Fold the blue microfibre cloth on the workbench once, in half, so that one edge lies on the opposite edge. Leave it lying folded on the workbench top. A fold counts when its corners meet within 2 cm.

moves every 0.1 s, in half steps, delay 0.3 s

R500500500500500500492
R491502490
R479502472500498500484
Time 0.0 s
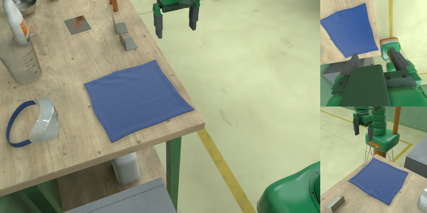C549 R508622429499600501593501536094e558538385

R460510450
R444518434500498500483
R438528425500496500500
R437536423500496500483
R438544425498496500500
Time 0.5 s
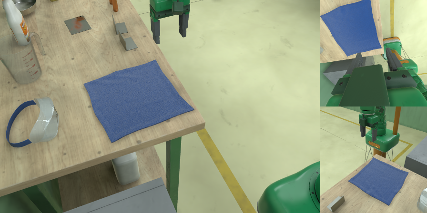C549 R500625420499600501593500537056e552539379

R440548427498496500490
R443552430500496500500
R443556432
R444560434499496502500
R448566435499496502500
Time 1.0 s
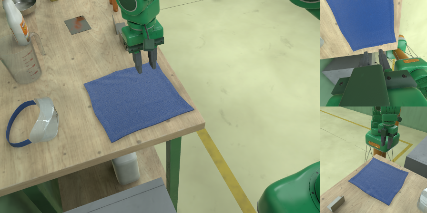C549 R485636401500600500592499540031e541544370

R452568440500496500500
R456566447
R466554457499498502500
R478542471
R487526483
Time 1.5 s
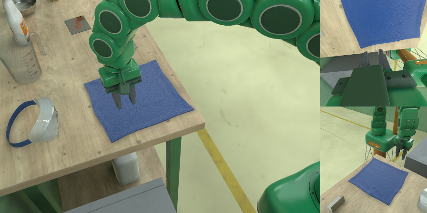C549 R469655383501600501590499543031e524557359

hold
R498502500500500500500
hold
hold
R496510501
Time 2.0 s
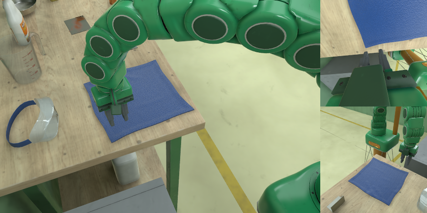C549 R466661379500600500590500544031e521560357

R488530503
R483546504
R481552505
R484550504
R490544502
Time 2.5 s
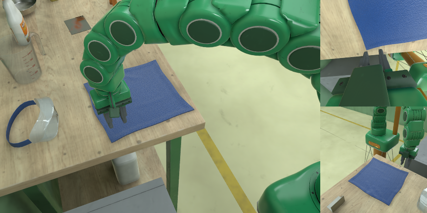C549 R463667379500600500590500544031e517565358

R494536501
R498528500
R500518500
R500508500
R500504500
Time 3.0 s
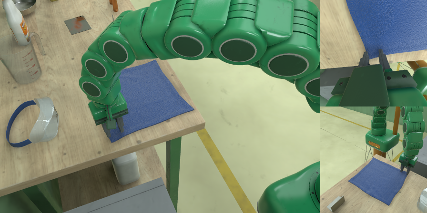C549 R461678380500600500590500544031e512572360

R500504500
R500506500
R500506500
hold
hold
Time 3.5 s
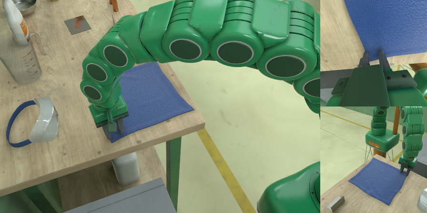C549 R461680380500600500590500544031e512573360

hold
R502504501500498500490
R505504503500498500490
R507504502500500500490
R507506502500500500493
R507506504500500500491
R509504504500500500493
R509504504500500500495
